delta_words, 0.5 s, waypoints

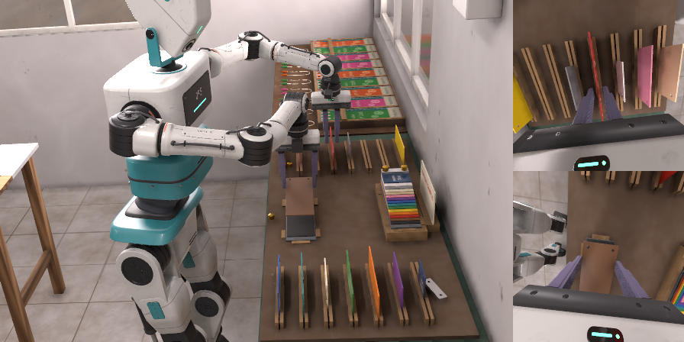R 61 949 1739, 0 100 0, 100 0 -6, 79. L 191 954 2051, 0 100 0, -100 0 4, 22. Base. Camera 1039, -3 46 89, 100 7 0

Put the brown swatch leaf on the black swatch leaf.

R down 7 close 10 L right 0 B500500500
